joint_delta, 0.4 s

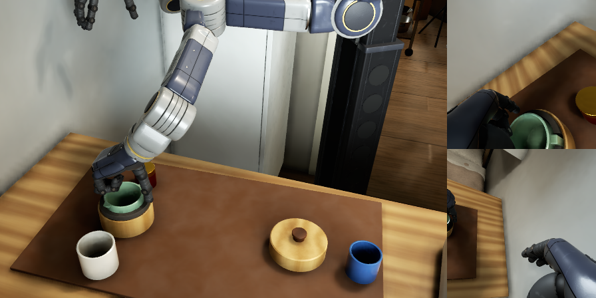R joints 4 77 -37 83 43 -101 24, 555 10 310, 2 7 -100, 90 44 5, 96, tips 15 -12 123, 21 106 124, 4 106 125, -13 107 122, -28 104 102. L joints -11 88 102 72 -53 -81 -97, 590 332 82, 0 -1 -100, -88 48 -1, 62, tips 15 6 124, 15 -99 125, 6 -44 73, -10 -41 64, -21 -39 57. Torso joints 582. Camera 583 1025 676, -22 -78 -59, -96 27 0

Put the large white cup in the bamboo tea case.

L511520481494483518598501t500500500i500499500m500500500r500500502l501500502
